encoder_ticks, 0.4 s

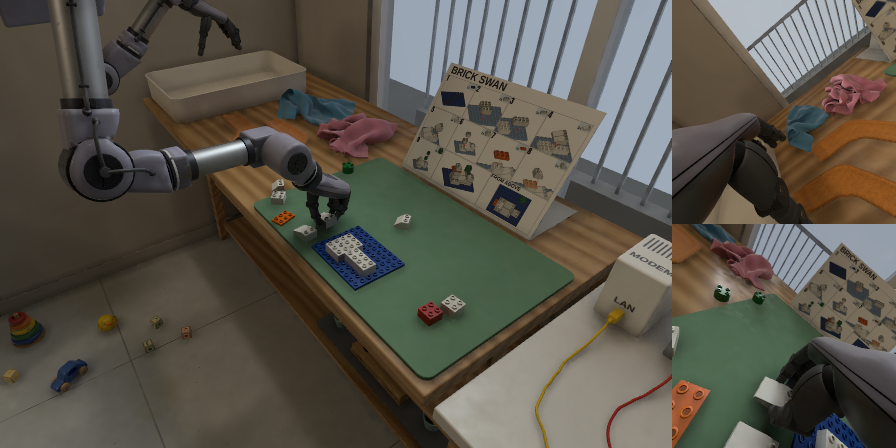R joints -20 18 106 18 -48 -2, 366 -347 37, 0 0 -100, 99 11 0, 27, tips 15 25 124, 22 67 125, 5 66 125, -12 42 56, -28 39 51. L joints -1 3 135 3 -97 3, 414 280 262, 0 0 -100, -100 0 0, 96, tips 15 12 123, 26 -105 124, 5 -106 125, -16 -106 122, -40 -102 103. Torso joints 545. Base. Camera -88 -1041 631, 46 66 -60, 82 -57 -1
1817,2250,3253,2250,1502,2025,27,15,25,124,22,67,125,5,66,125,-12,42,56,-28,39,51,2037,2087,3583,2078,945,2078,96,15,12,123,26,-105,124,5,-106,125,-16,-106,122,-40,-102,103,545,0,0,2048

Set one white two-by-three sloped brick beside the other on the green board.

1820,2250,3249,2251,1503,2025,12,17,42,120,21,58,123,5,59,122,-12,42,56,-27,39,51,2037,2087,3583,2078,945,2077,96,15,12,123,26,-105,124,5,-106,125,-16,-106,122,-40,-102,103,545,0,0,2048
